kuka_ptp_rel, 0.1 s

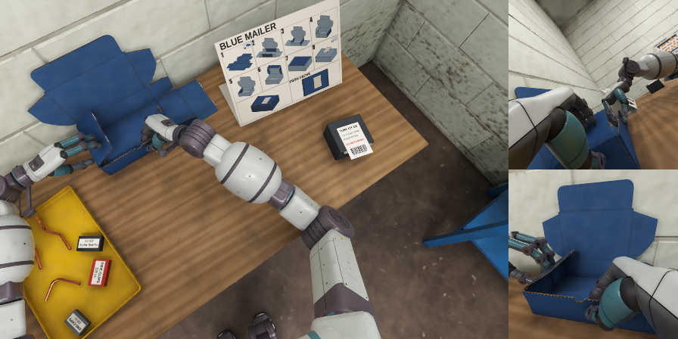R joints 55 25 -34 96 41 -52 40, 806 -12 63, 8 58 -81, 99 8 15, 0, tips 22 48 153, 29 64 155, 6 66 154. L joints 62 31 -27 68 122 -66 -83, 826 153 101, 19 -71 -68, -17 66 -73, 59, tips 21 -19 153, 30 -100 154, 6 -97 154. Torso joints 467. Base. Camera 286 -161 978, 30 -13 -94, -41 -91 0

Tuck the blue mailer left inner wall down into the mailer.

R: SET_index({index_x -0.1, index_y 2.2, index_z 0.9})
L: GRIP(78.1)
L: SET_thumb({thumb_x -0.3, thumb_y 2.5, thumb_z 0.0})
L: SET_middle({middle_x 0.0, middle_y -4.4, middle_z -0.3})
